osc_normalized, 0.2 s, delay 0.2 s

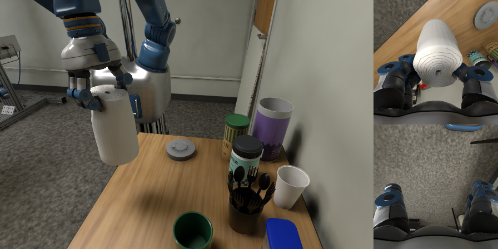R 514 -299 246, 0 0 -100, 0 100 0, 115, tips 0 -72 116, 15 70 117, -15 70 117. L 640 218 332, 9 15 -98, -86 50 0, 42, tips 0 33 115, 15 -33 117, -14 -31 117. Camera 996 445 507, -83 -13 -54, -15 99 0

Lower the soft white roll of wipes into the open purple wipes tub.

[0.000, 0.000, 0.000, 0.000, 0.000, 0.000, -1.00, 0.000, 0.000, 0.000, 0.000, 0.000, 0.000, 0.000, 0.000, 0.000, -0.139, 0.218, 0.123, 0.000, 0.000, 0.000, 0.46, 0.000, 0.010, 0.003, 0.001, -0.009, 0.003, 0.000, -0.007, 0.002]
